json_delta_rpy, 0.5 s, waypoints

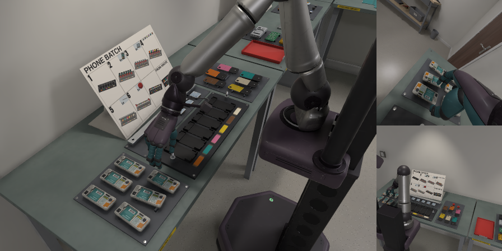R 364 364 98, 0 0 -100, 4 100 0, 53, tips 15 14 124, 23 84 125, 6 81 125, -10 40 65, -21 39 59. Camera 5 819 737, 39 -64 -67, -85 -52 0

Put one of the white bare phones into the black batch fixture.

{"arm": {"position": {"x": -4.3, "y": 25.8, "z": -47.7}, "rotation": {"roll": 0.4, "pitch": -0.1, "yaw": 2.2}, "grip": 0.58, "thumb": {"thumb_x": -0.1, "thumb_y": -2.7, "thumb_z": 0.5}, "index": {"index_x": 0.0, "index_y": -1.4, "index_z": 0.5}, "middle": {"middle_x": 0.0, "middle_y": 1.3, "middle_z": 0.6}, "ring": {"ring_x": 0.0, "ring_y": -0.2, "ring_z": 1.4}, "little": {"little_x": 0.5, "little_y": 0.0, "little_z": 1.3}}}
